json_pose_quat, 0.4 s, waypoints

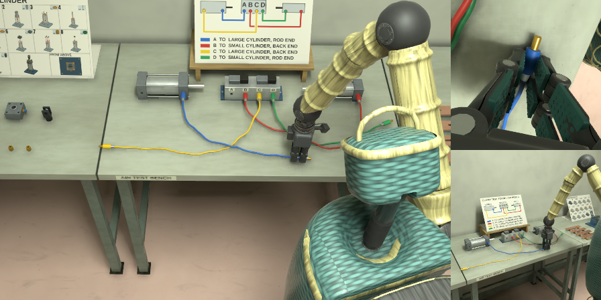R 578 -101 28, 0 0 -100, -91 41 0, 15. Base. Camera -388 500 1476, 58 -20 -79, -32 -95 1
{"arm": {"position": [0.578, -0.101, 0.028], "rotation": [0.001, 0.545, -0.838, -0.001], "gripper": 0.015}, "base": [0.000, 0.000, 0.000]}

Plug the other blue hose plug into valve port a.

{"arm": {"position": [0.605, -0.085, 0.089], "rotation": [0.000, 0.643, -0.766, 0.000], "gripper": 0.000}}
